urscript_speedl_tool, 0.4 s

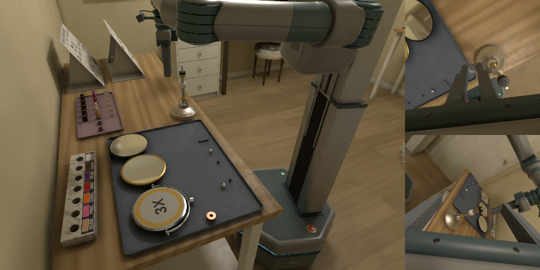R -10 307 1260, 20 33 -92, -57 -72 -39, 128. L -135 382 956, -1 100 0, -1 0 100, 19. Base. Camera 614, 0 58 81, 100 0 0

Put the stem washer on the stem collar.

speedl(in_tool([0.000, 0.000, 0.000, 0.00, 0.00, 0.00]), a=5) # right
rq_move(0) # right
speedl(in_tool([-0.083, 0.136, -0.047, 0.01, 0.01, 0.81]), a=5) # left
rq_move(255) # left
set_base([0.000, 0.000, 0.000])
